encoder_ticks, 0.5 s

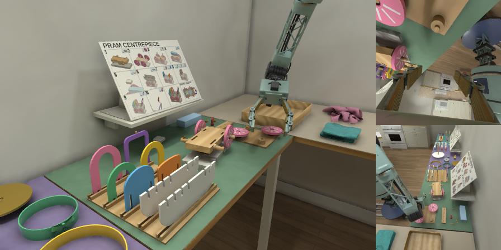R joints 35 60 96 31 78 12, 608 -202 115, -26 80 -54, -94 -33 -3, 112. Torso joints 192. Base. Camera 302 731 462, 57 -75 -34, -80 -61 0
2450,2729,3140,2399,2932,2187,112,192,0,0,2048

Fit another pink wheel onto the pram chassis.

2327,2702,3099,2111,2937,2208,112,192,0,0,2048
